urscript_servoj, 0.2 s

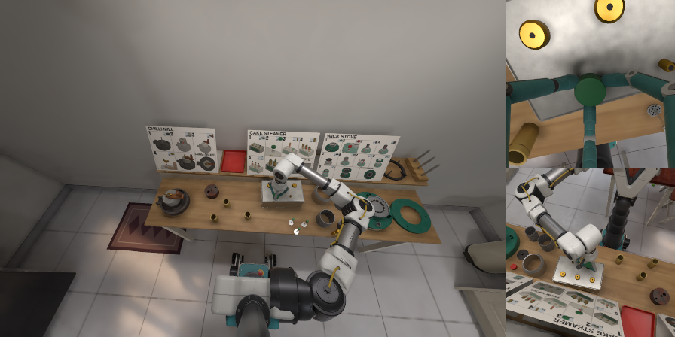R joints 75 41 -74 101 -101 97 12, 491 -120 115, -1 0 -100, -71 -70 1, 30, tips 0 -22 198, 19 9 198, -19 10 198. Torso joints 367. Base. Camera 71 -4 1078, 54 3 -84, 5 -100 0
servoj([1.3050, 0.7179, -1.2958, 1.7565, -1.7683, 1.6938, 0.2179])
rq_move(212)
set_thumb([0.000, -0.022, 0.198])
set_index([0.019, 0.009, 0.198])
set_middle([-0.019, 0.010, 0.198])
set_torso([0.367])
set_base([0.000, 0.000, 0.0000])

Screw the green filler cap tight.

servoj([1.3048, 0.7180, -1.2959, 1.7559, -1.7677, 1.6933, 0.2141])
rq_move(211)
set_thumb([0.000, -0.023, 0.198])
set_index([0.020, 0.010, 0.198])
set_middle([-0.020, 0.010, 0.198])
set_base([0.000, 0.000, 0.0002])
